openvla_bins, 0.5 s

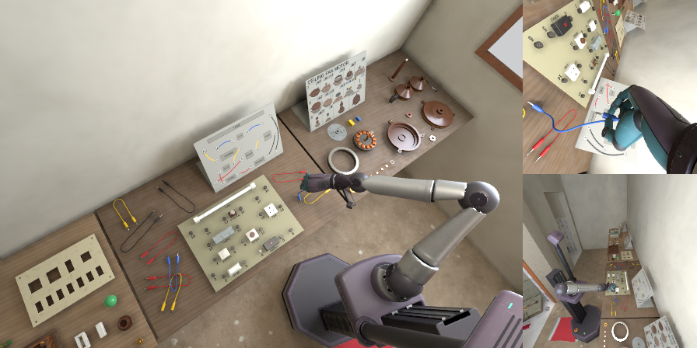R 194 30 1210, -32 -25 92, -92 32 -23, 1, tips 18 35 107, 19 56 108, 7 45 63, -11 43 56, -22 42 51. Base. Camera 1323, 9 -40 -91

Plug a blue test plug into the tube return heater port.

98 131 131 147 112 118 0 128 128 128 128 128 128 128 128 128 128 128 128 128 128 128 128 128 128
